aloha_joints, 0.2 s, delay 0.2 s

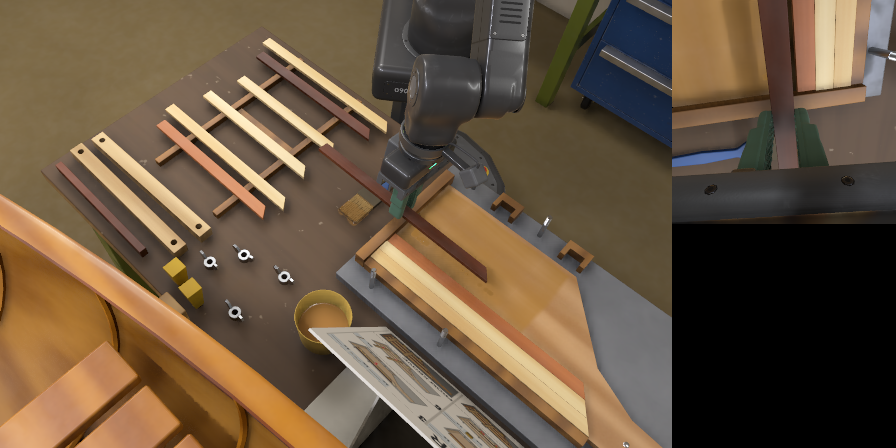R joints -4 33 99 -8 42 -44, 521 -53 82, 11 -9 -99, 80 -58 14, 18. Torso joints 447. Base. Camera 1040 -97 846, -52 -6 -85, -14 99 2
[-0.072, 0.577, 1.732, -0.147, 0.733, -0.765, 0.16, 0.447, 0.000, 0.000, 0.000]

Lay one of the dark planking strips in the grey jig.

[-0.240, 0.673, 1.578, -0.218, 0.774, -0.557, 0.00, 0.447, 0.000, 0.000, 0.000]
